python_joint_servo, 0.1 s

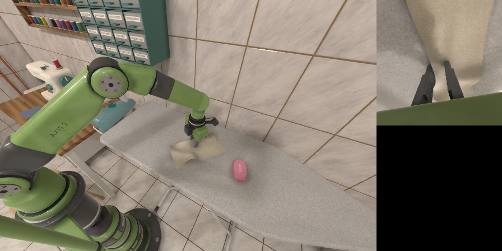R joints 33 53 73 -16 66 -20, 431 -266 886, -2 5 -100, -54 -84 -3, 24. Camera 71 -440 1390, 63 35 -70, 49 -87 0
arm.servo_j([0.569, 0.927, 1.268, -0.276, 1.158, -0.343])
arm.gripper.move(0.024)

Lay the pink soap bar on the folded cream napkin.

arm.servo_j([0.566, 0.891, 1.277, -0.290, 1.172, -0.338])
arm.gripper.move(0.023)
